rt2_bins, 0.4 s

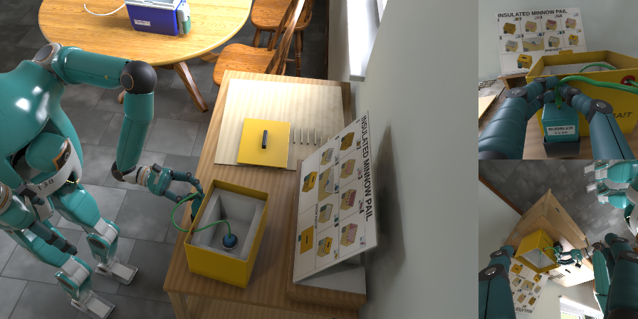R 404 -206 1222, 11 29 -95, -94 35 0, 126, tips 0 -75 146, 12 74 147, -12 74 147. L 537 132 984, 99 12 -6, 11 -98 -14, 0, tips 0 8 146, 12 -7 147, -12 -10 146. Base. Camera 927 -424 1942, -26 58 -77, 91 42 0

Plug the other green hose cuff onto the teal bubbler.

0 128 128 128 128 128 128 0 128 128 128 128 128 128 128 128 128 128 130 128 128 128 128 255 128 128 128 128 128 128 128 128 128 128 128 128
